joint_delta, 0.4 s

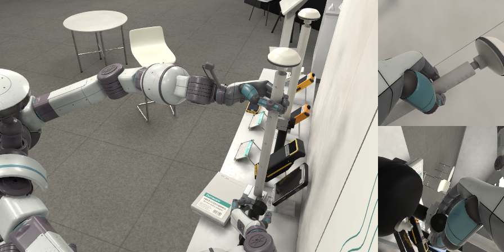R joints 71 66 -37 70 134 -77 -153, 783 -521 281, 84 42 -34, -48 87 -13, 58, tips 21 19 154, 30 97 154, 6 97 155. L joints 124 -9 -82 55 43 -27 147, 826 -481 678, 17 -99 -1, -99 -17 1, 0, tips 20 -51 150, 30 -71 154, 7 -64 152. Torso joints 529. Camera 297 -1046 1160, 32 73 -60, 91 -41 0

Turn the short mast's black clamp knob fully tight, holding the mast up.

R498532492586389555452501t500500500i500500500m500500500 L501510501509498498500500t504484494i500510497m500501499
